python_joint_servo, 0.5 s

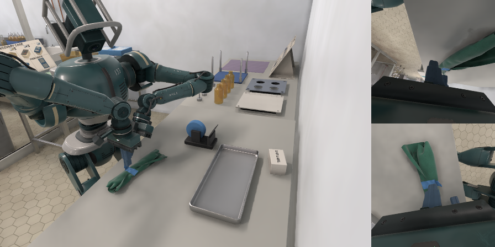R joints 129 26 -130 125 -66 56 161, 332 -108 933, -4 0 -100, -99 -13 4, 0. L joints 80 32 -95 138 55 -53 34, 275 -54 918, 11 -65 -75, 99 17 0, 0. Torso joints 357. Base. Camera 933 -485 1440, -57 67 -48, 77 63 -5
right.servo_j([2.259, 0.461, -2.274, 2.189, -1.150, 0.983, 2.806])
right.gripper.move(0.000)
left.servo_j([1.390, 0.552, -1.661, 2.406, 0.956, -0.926, 0.589])
left.gripper.move(0.000)
torso.move(0.357)
base.move(0.000, 0.000, 0.000)

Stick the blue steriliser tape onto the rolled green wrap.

right.servo_j([2.236, 0.452, -2.295, 2.185, -1.182, 0.959, 2.815])
right.gripper.move(0.002)
left.gripper.move(0.002)
